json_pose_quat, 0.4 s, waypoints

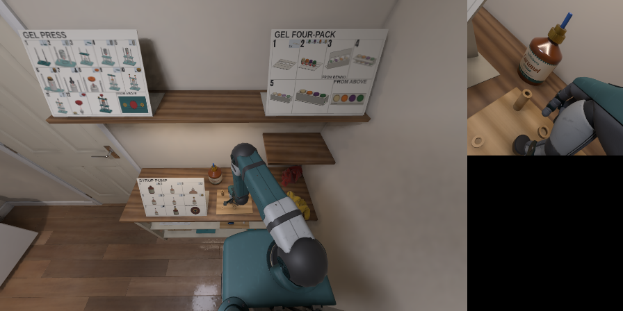R 474 184 903, -3 14 -99, 98 18 0, 29, tips 15 17 124, 15 77 125, 6 44 74. Base. Camera 16 171 1912, 63 -1 -78, -2 -100 0
{"arm": {"position": [0.474, 0.184, 0.903], "rotation": [0.054, -0.638, -0.767, -0.045], "gripper": 0.029, "thumb": [0.015, 0.017, 0.124], "index": [0.015, 0.077, 0.125], "middle": [0.006, 0.044, 0.074]}, "base": [0.000, 0.000, 0.000]}

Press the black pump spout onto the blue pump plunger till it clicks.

{"arm": {"position": [0.461, 0.178, 0.880], "rotation": [0.056, -0.642, -0.763, -0.047], "middle": [0.006, 0.044, 0.073]}}
